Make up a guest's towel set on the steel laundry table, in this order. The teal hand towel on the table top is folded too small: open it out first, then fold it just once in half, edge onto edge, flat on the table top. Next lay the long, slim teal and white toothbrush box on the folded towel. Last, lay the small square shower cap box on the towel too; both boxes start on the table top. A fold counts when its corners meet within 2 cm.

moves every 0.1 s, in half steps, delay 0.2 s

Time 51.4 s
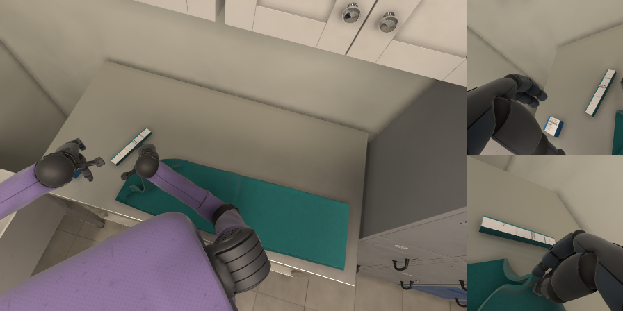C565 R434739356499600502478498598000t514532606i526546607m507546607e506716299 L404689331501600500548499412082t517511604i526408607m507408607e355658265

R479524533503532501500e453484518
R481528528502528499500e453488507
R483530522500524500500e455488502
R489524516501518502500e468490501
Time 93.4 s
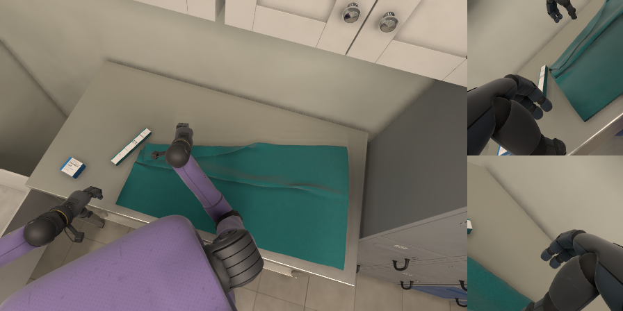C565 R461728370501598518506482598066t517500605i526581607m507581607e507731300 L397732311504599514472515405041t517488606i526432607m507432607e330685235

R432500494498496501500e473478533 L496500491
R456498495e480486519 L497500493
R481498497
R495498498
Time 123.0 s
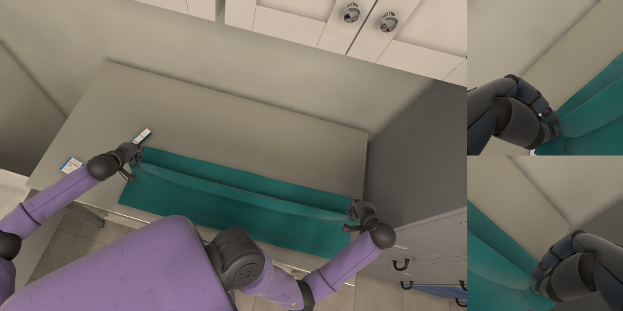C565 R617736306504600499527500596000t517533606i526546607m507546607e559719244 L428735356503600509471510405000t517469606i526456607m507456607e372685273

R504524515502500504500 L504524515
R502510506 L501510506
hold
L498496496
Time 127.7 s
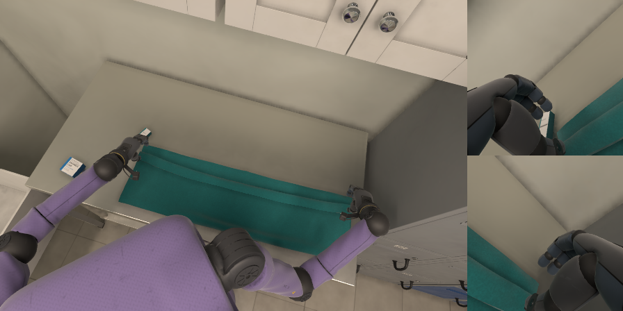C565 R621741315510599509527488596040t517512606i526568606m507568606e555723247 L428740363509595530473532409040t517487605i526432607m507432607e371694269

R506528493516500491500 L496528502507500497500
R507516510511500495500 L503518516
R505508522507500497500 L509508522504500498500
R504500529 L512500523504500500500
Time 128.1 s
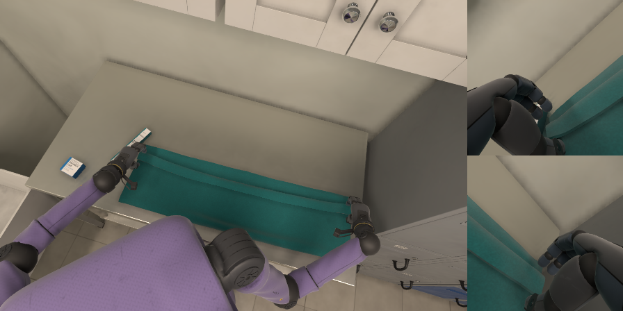C565 R623749311518596521526475593040t517512606i526568606m507568606e549727246 L426748362511593536474537411040t517487605i526432607m507432607e372700267

R504498529e506502528 L512498523504500500500
R502496530 L512494523506500498500
R500496530 L514496522
R496496530 L517496519504500498500
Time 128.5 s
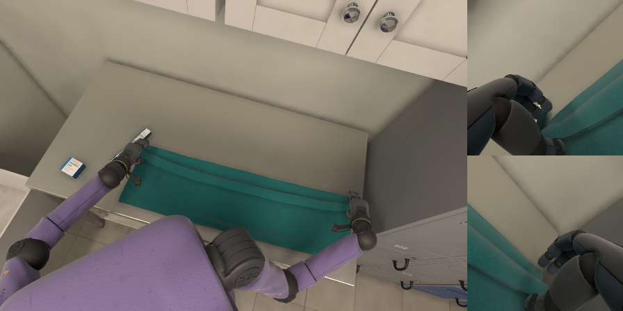C565 R624749318519595523525472593040t517512606i526568606m507568606e550728252 L428748368511592538474540412040t517487605i526432607m507432607e380699269

R494496531 L521494517506500499500
R491496530 L520494515506500499500
R490492528 L521492513506500498500
R487478525498500501500 L519478509
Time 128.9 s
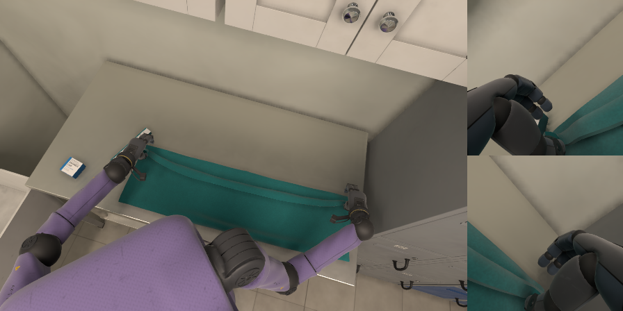C565 R623749325519595523525473593040t517512606i526568606m507568606e551728256 L433748373512590541474543414040t517487605i526432607m507432607e388698272

R485464520496500502500 L519464503
R480450515494500502500 L519448498e490476511
R479442511493500503500 L517440493
R483448507494500501500 L514448492498500501500
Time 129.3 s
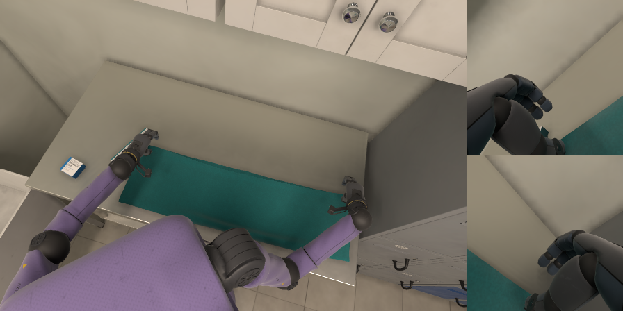C565 R620744331518596521526475593040t517512606i526568606m507568606e552727258 L437743375513589543474545414040t517487605i526432607m507432607e389695273

R488464503496500502500 L510462493
R494480501498500501500 L505480496
hold
L498496496
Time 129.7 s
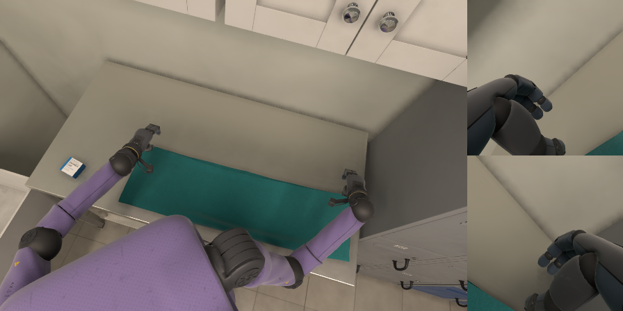C565 R617735333517597517526479594040t517512606i526568606m507568606e555725258 L440733374513590542474544414040t517487605i526432607m507432607e387692275

hold
L498496496500498500500t500506500i500494500m500494500
L497498497499496498500t500508500i500492500m500492500
L492500497498492496500
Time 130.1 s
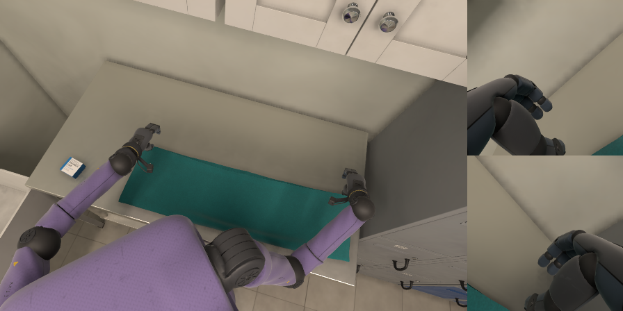C565 R617735333517597517526479594040t517512606i526568606m507568606e555725258 L440733374513590542474544414040t517488605i526432607m507432607e386692275

L485502496495484493500
L478502494493478490500e497504497
L473502494493474488500e494496501
L472502495492472486500e494494502
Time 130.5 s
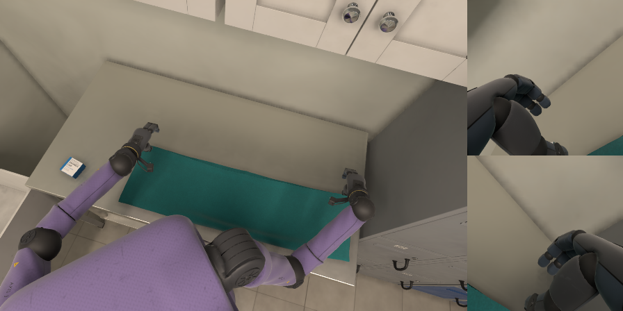C565 R617735333517597517526479594040t517512606i526568606m507568606e555725258 L438734374513591540484542411055t517495605i526424607m507424607e386693274

L470504496490470487500e496496502
L470504496490468487500
L472504495492468486500
L472504495492470486500e503496501
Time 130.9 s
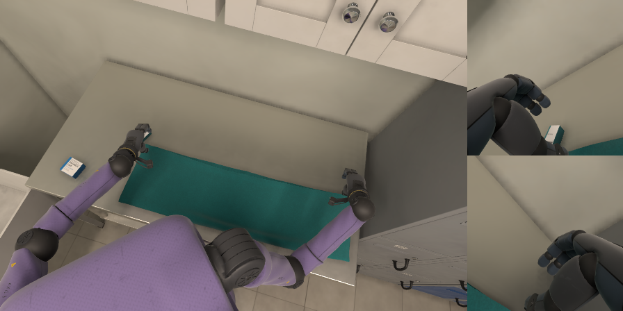C565 R617735332517597517526479594040t517512606i526568606m507568606e555725258 L431736374513592537508536407055t517495605i526424607m507424607e385693274

L469504494490470487500e501486506
L469504494490470487500e504490505
L470506496490470487500e508496503
L472504495490470487500e509494505
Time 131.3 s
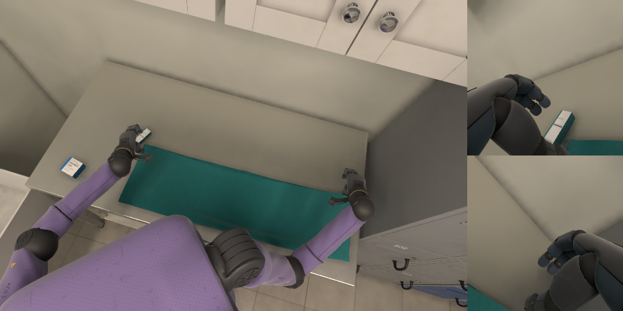C565 R617735332517597517526479594040t517512606i526568606m507568606e555725258 L425737373514593533534527410055t517495605i526424607m507424607e385692274

L470504496490470487500e507488506
L470504496492470486500e509490505
L469504494492468486500e512494503
L471504493490470487500e513490505
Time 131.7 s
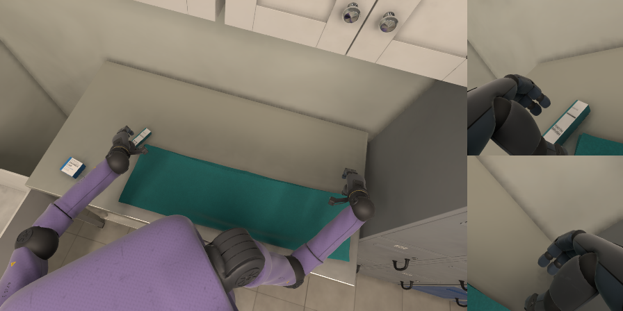C565 R617735333517597517526479594040t517512606i526568606m507568606e555725258 L418739373517594530556516419055t517495605i526424607m507424607e386690275

L473502494490472487500e512486508
L477502497493476488500e511488506
L483502496495482493500
L489498496498490496500
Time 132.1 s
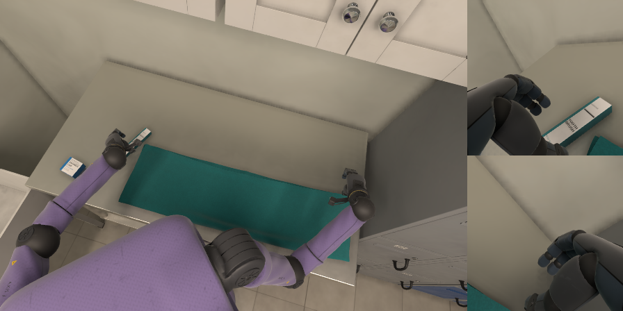C565 R617735332517597517526479594040t517512606i526568606m507568606e555725258 L413740372520594527574504433055t517495605i526424607m507424607e388688276

L494496496499496498500
hold
hold
L500504496
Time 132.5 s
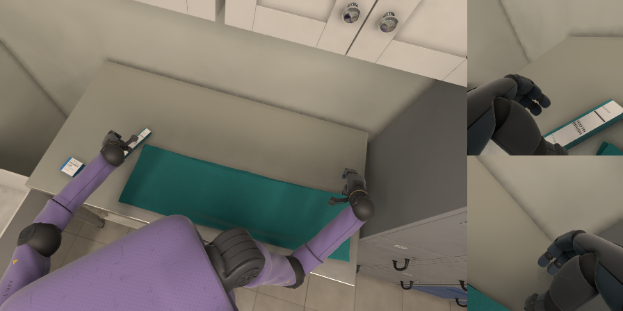C565 R617735332517597517526479594040t517512606i526568606m507568606e555725258 L411741372521594527578500438055t517495605i526424607m507424607e388688276

L498514496
L498528496
L498536496
L500538496
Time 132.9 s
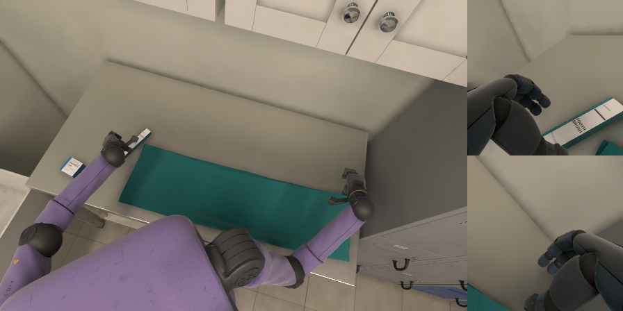C565 R617735332517597517526479594040t517512606i526568606m507568606e555725258 L411743372521594527578501438055t517495605i526424607m507424607e390689276

L501532497
L498524496
L498512496
L498504496
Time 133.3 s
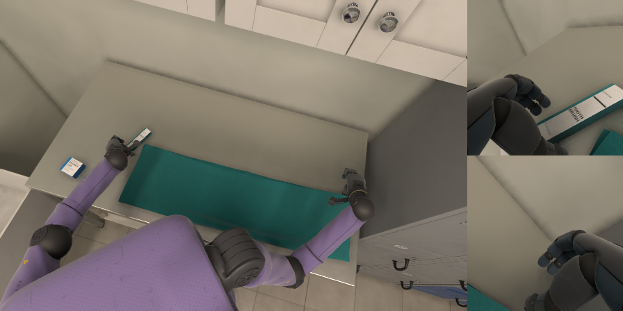C565 R617735333517597517526479594040t517512606i526568606m507568606e555725258 L411752372521594527578500437055t517495605i526424607m507424607e396692275

hold
hold
hold
hold
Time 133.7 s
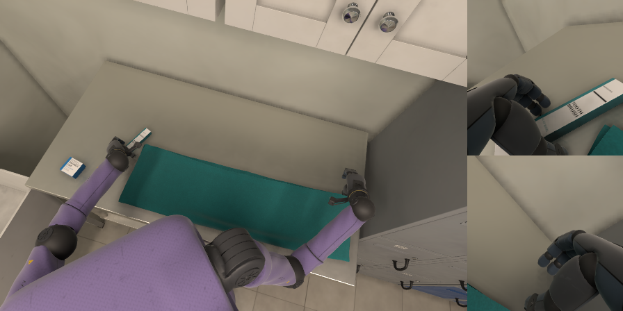C565 R617735333517597517526479594040t517512606i526568606m507568606e555725258 L411753372521594527578501438055t517495605i526424607m507424607e397692275

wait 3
Lt500487500i500512500m500512500
hold
Lt500488500i500512500m500512500
Lt500490500i500511500m500511500
Li500505500m500505500
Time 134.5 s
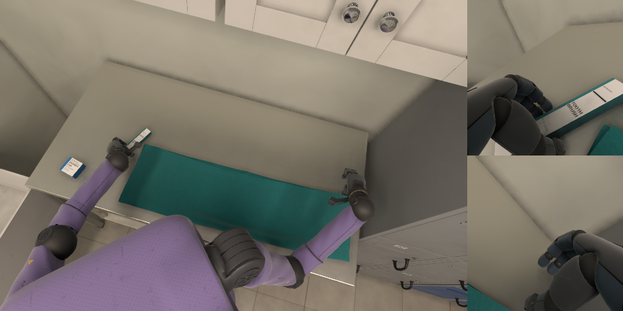C565 R617735332517597517526479594040t517512606i526568606m507568606e555725258 L411753372521594527578501438033t517484606i526435607m507435607e397692275

Lt500502500i500501500m500501500
Lt500496499i500503498m500501499
Lt501490497i500508497m500504498
Lt501486496i500510496m500505498
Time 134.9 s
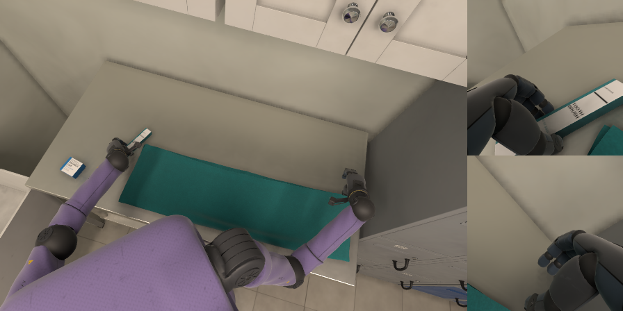C565 R617735332517597517526479594040t517512606i526568606m507568606e555725258 L411753372521594527578501438028t517482606i526439607m507439607e396692275

L500496496t501487497i500509497
Lt501486497i500511497m500506499
hold
hold
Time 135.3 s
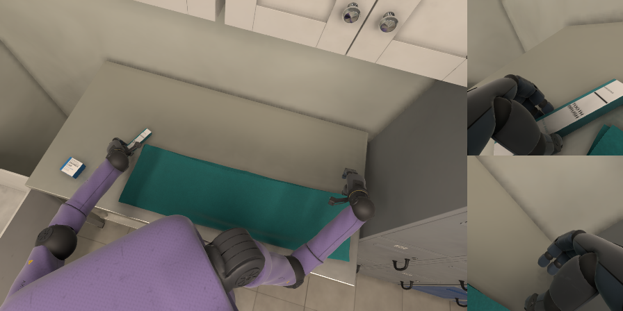C565 R617735333517597517526479594040t517512606i526568606m507568606e555725258 L411753372521594527578501438024t517481605i526441606m507441606e396692275

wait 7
L502482495
L503468492
L510452489500502500500
L522444484500508500500
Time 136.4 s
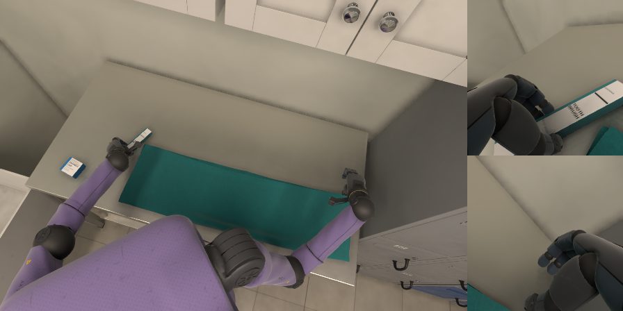C565 R617735333517597517526479594040t517512606i526568606m507568606e555725258 L411750372521594527578501438024t517481605i526441606m507441606e393692275

L539452474500516500500e461488500
L554470464499524498500e466496497
L565486459499532498500e475504493
L573496458500536500500
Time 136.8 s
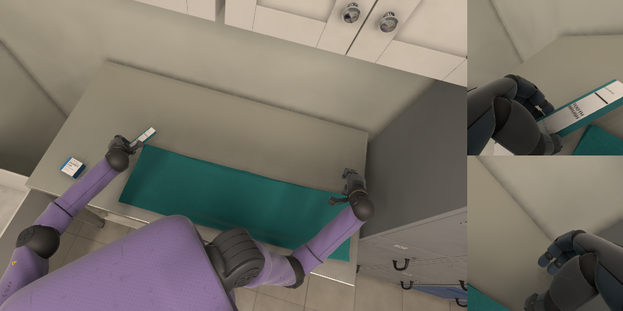C565 R617735332517597517526479594040t517512606i526568606m507568606e555725258 L420741367524594524570500429024t517481605i526441606m507441606e384690275

L577498456500538500500
L576498454500538500500
L574498455500538500500
L574498455500538500500e505500502
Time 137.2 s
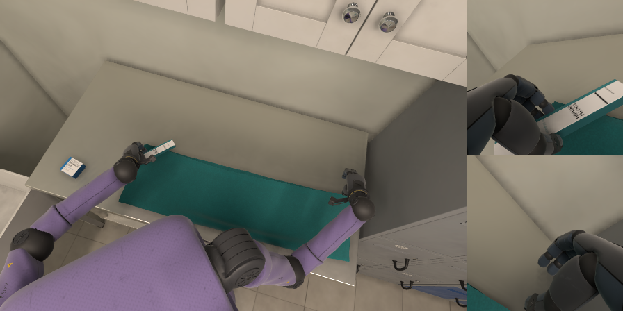C565 R617735333517597517526479594040t517512606i526568606m507568606e555725258 L436741357530594517548501412024t517481605i526441606m507441606e382692273

L576498454500538500500e509496505
L577496456499538498500
L575496457499536498500
L577496456500536500500
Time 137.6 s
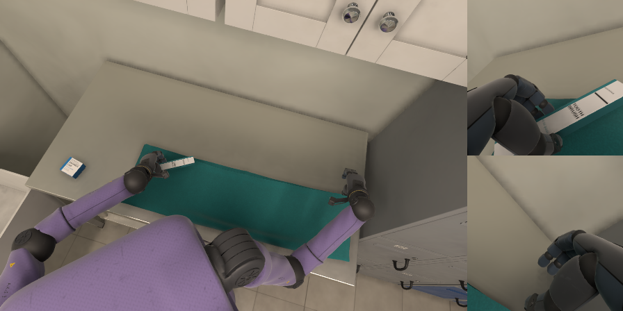C565 R617735333517597517526479594040t517512606i526568606m507568606e555725258 L453741348533594507521500402024t517481605i526441606m507441606e384693274

L576498454500538500500
L574500455500538500500
L571502458500534500500e538514497
L567506463500530500500
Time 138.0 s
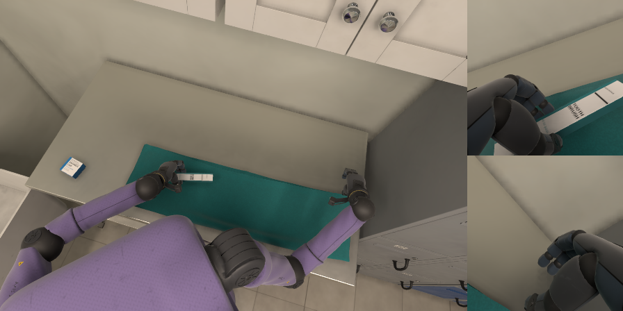C565 R617735332517597517526479594040t517512606i526568606m507568606e555725258 L470741338534594498492500400024t517481605i526441606m507441606e389693274

L550520470499522498500
L534532479500514500500e530524489
L518534486500506500500e526532484
L506528493e518526486
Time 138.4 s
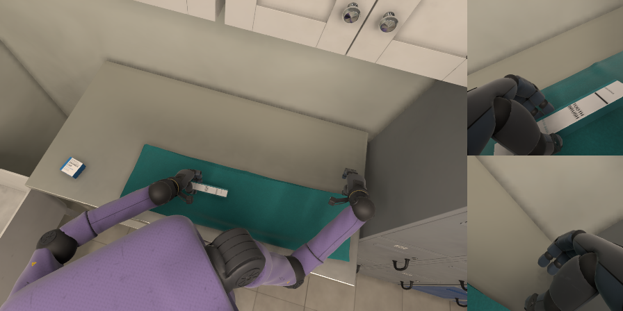C565 R617735332517597517526479594040t517512606i526568606m507568606e555725258 L482745332533594492475500403024t517481605i526441606m507441606e397697273

L500518496
L500510496
L499502498
L499498498
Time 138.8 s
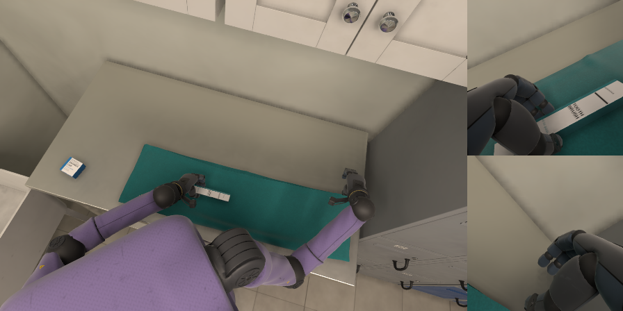C565 R617735332517597517526479594040t517512606i526568606m507568606e555725258 L483750331533594491475500403024t517481605i526441606m507441606e399701270

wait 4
L497500499
hold
hold
L499498498
hold
hold
Lt501492498i500505498m500503499
Lt500499500i500501500m500501500
Lt500502500i500498500m500498500
Lt500503500i500496500m500496500
Lt500508500i500489500m500489500
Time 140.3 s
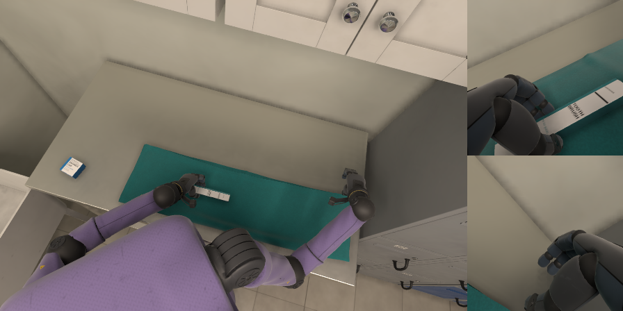C565 R617735333517597517526479594040t517512606i526568606m507568606e555725258 L483751331533594491475500403026t517483605i526441607m507441607e399701271

Lt500521500i500479500m500479500
Lt500523499i500473500m500475500
Lm500481500
Lt500510498m500489499
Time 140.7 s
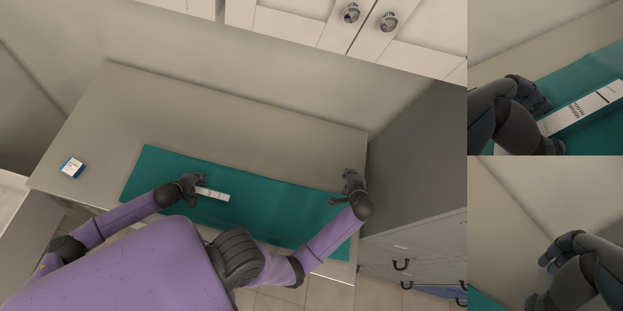C565 R617735333517597517526479594040t517512606i526568606m507568606e555725258 L483751331533594491475500403056t517496606i526425607m507425607e399701270

hold
L498496496t500502500
hold
L499496498
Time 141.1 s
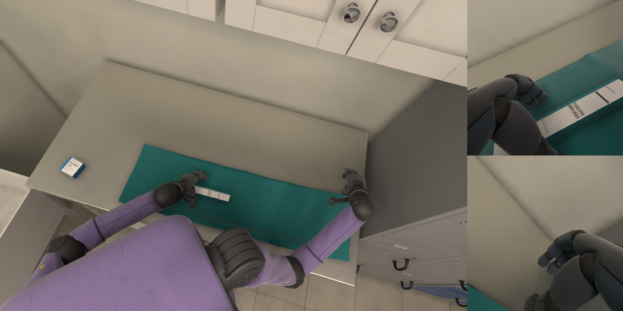C565 R617735333517597517526479594040t517512606i526568606m507568606e555725258 L483751331533594491475500403082t517510604i526409606m507409606e399701270

hold
hold
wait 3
L498490496
L498480496
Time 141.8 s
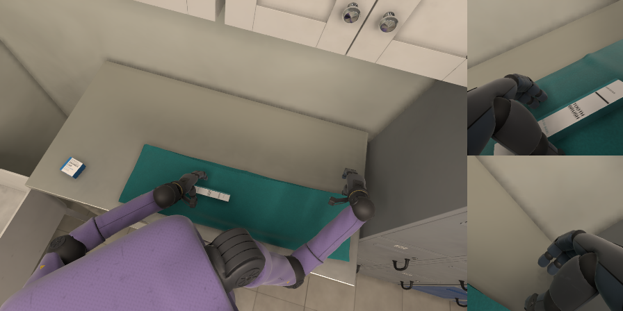C565 R617735332517597517526479594040t517512606i526568606m507568606e555725258 L483751331533594491475500403082t517510605i526409606m507409606e399701271

L497468497
L493454499
L489450500
L487460501
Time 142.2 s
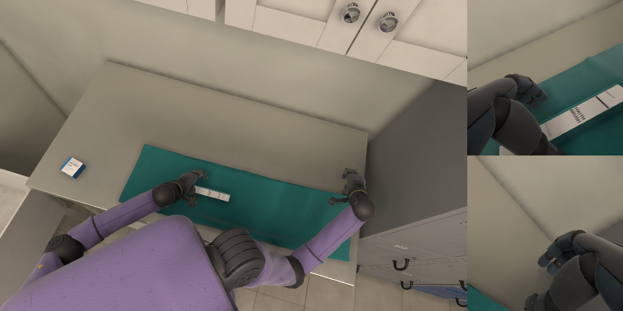C565 R617735332517597517526479594040t517512606i526568606m507568606e555725258 L483746331533594491475500403082t517510605i526409606m507409606e397699272

L491476499
L495488498
hold
hold
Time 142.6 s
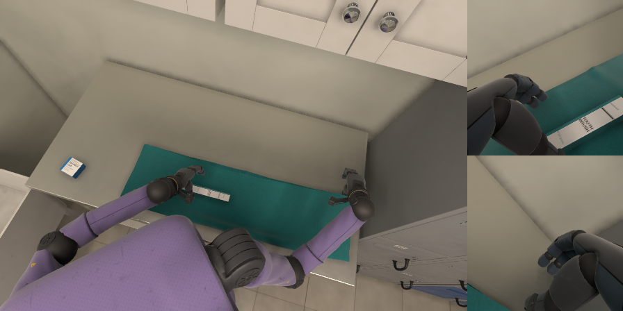C565 R617735333517597517526479594040t517512606i526568606m507568606e555725258 L481739332533594491475500403082t517510605i526409606m507409606e395697273

L487496499501502502500
L470492502
L447486508502504504500e459484505
L426482510503506507500e445478504
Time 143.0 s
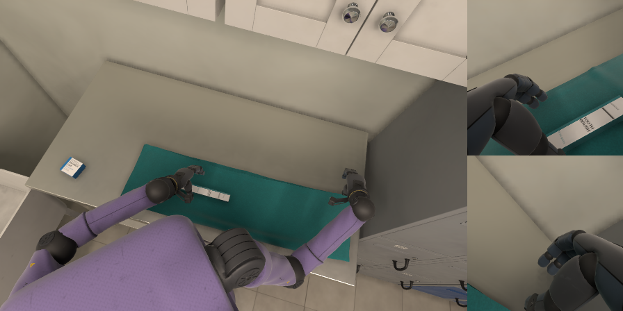C565 R617735333517597517526479594040t517512606i526568606m507568606e555725258 L479738332532594491474500403082t517510605i526409606m507409606e392697273

L410480513504506509500e436478499
L402480514502506510500e432478494
L398484516502506510500e433478492
L398490516504506509500e436480488
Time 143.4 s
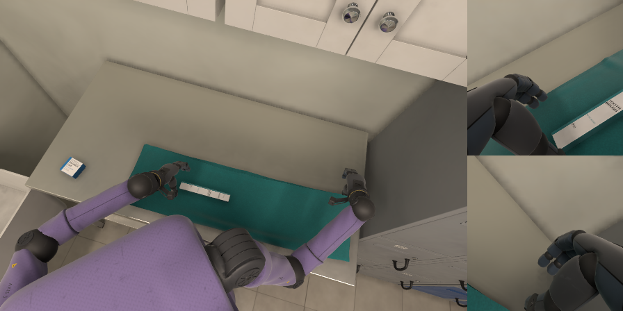C565 R617735333517597517526479594040t517512606i526568606m507568606e555725258 L461735335527596492470501405082t517510605i526409606m507409606e378692273

L395494515504506509500
L395498515504506509500
L395500515504508509500
L395500515504508509500
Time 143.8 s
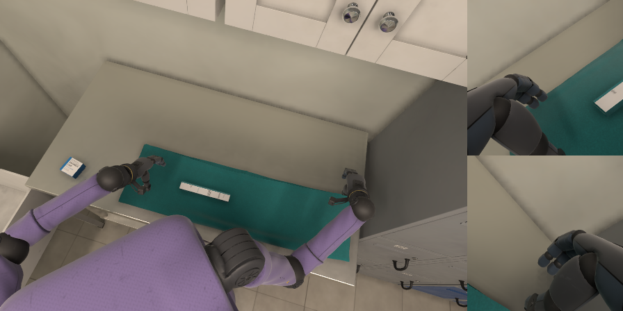C565 R617735333517597517526479594040t517512606i526568606m507568606e555725258 L438734340519598494466501406082t517510605i526409606m507409606e364688269

L395500515504506509500
L397500514503506507500
L397500514503506507500
L395500515504506509500
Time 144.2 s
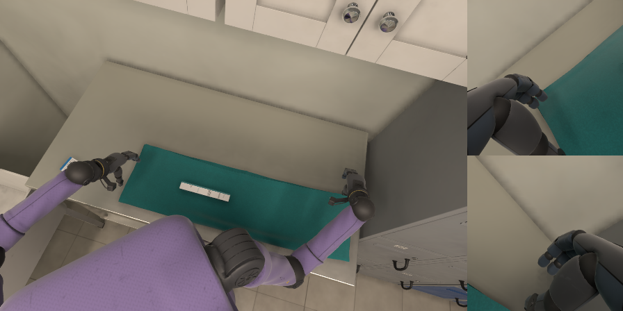C565 R617735332517597517526479594040t517512606i526568606m507568606e555725258 L415735343512599496461501408082t517510605i526409606m507409606e354686264

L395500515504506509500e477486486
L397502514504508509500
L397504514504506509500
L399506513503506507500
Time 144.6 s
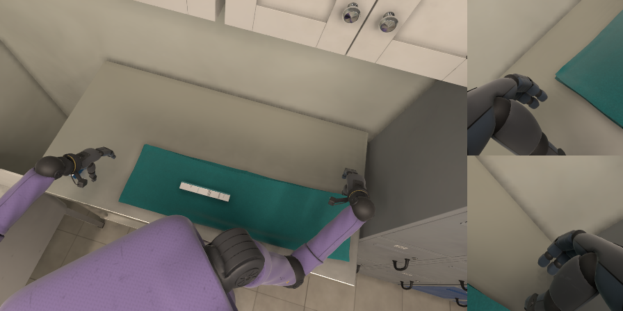C565 R617735333517597517526479594040t517512606i526568606m507568606e555725258 L392735347506600498456501410082t517510605i526409606m507409606e349684260

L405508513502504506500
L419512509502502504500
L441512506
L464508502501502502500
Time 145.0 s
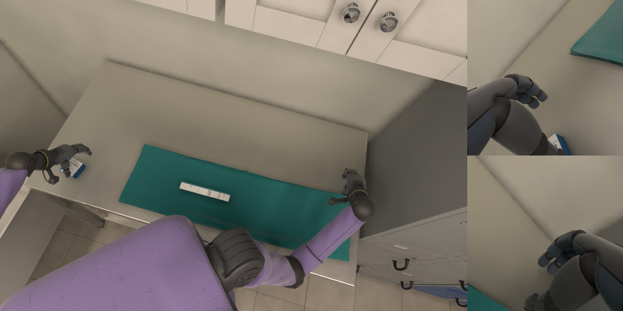C565 R617735333517597517526479594040t517512606i526568606m507568606e555725258 L371738351501600500453500412082t517510605i526409606m507409606e348685259

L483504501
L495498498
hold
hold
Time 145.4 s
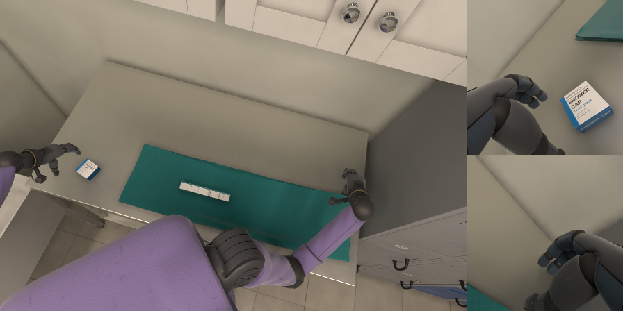C565 R617735333517597517526479594040t517512606i526568606m507568606e555725258 L364740352500600500452500412082t517510605i526409606m507409606e350685260

L511500495
L524504494500504500500
L543512493500508500500
L555516492500508500500
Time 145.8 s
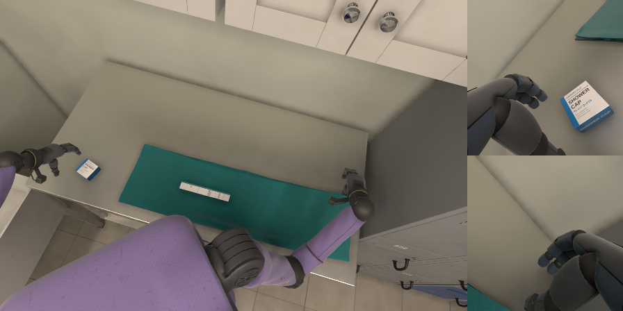C565 R617735332517597517526479594040t517512606i526568606m507568606e555725258 L365740352500600500451500413082t517510605i526409606m507409606e350686260

L551522491500508500500
L538528492500506500500e513512505
L520534496502504499500e513512505
L507534497502502499500
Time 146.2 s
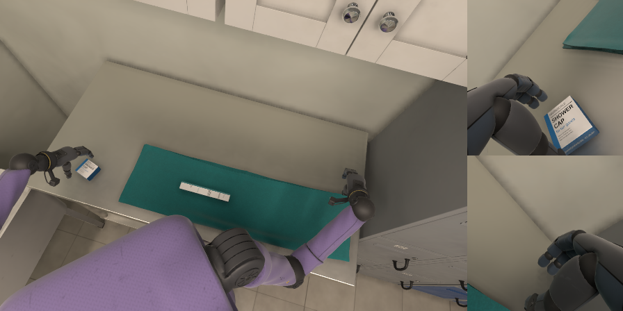C565 R617735332517597517526479594040t517512606i526568606m507568606e555725258 L376745351500600500446500416082t517510605i526409606m507409606e352689261

L500528496
L498518496
L499506498
hold
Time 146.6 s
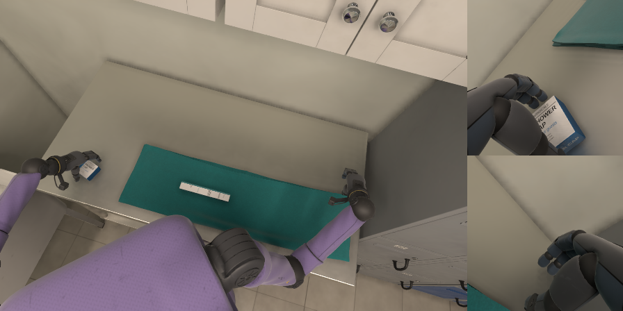C565 R617735333517597517526479594040t517512606i526568606m507568606e555725258 L378752350500600500445500416082t517510605i526409606m507409606e354691261

hold
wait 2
Lt500495501i500506500m500506500
Lt500488501i500512500m500512500
Lt500486501i500512500m500512500
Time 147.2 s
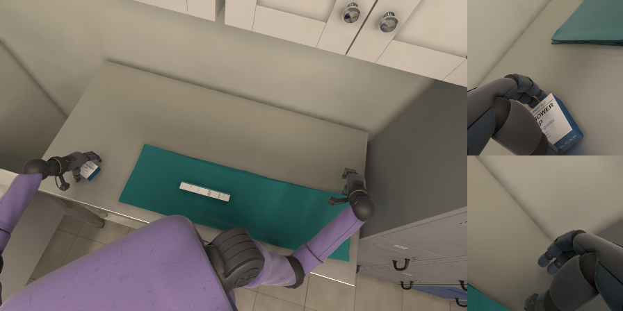C565 R617735332517597517526479594040t517512606i526568606m507568606e555725258 L378753350500600500445500416082t517509605i526410606m507410606e355692261

Lt500488500i500512500m500512500
Lt500500499i500501500m500501500
Lt500496500i500504500m500502500
Lt500489501i500507500m500503500
